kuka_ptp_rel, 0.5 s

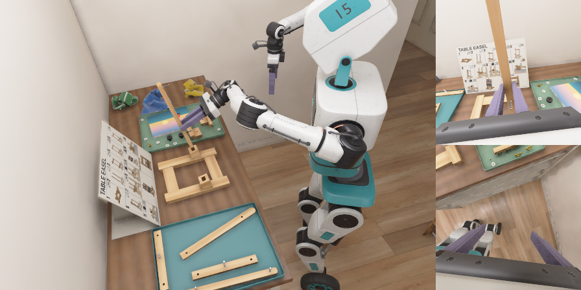R joints -14 118 32 127 -59 86 -133, 322 -302 230, 0 0 -100, 0 -100 0, 128. L joints 106 -6 -115 71 53 -90 110, 666 48 224, 77 45 -46, 50 -86 -1, 21. Torso joints 381. Base. Camera 225 964 1042, 22 -69 -69, -97 -23 -9

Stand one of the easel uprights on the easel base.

L: PTP_REL {A1 -2.11, A2 -1.29, A3 -0.62, A4 -1.55, A5 -1.15, A6 0.34, A7 0.90}
L: GRIP(0.0)
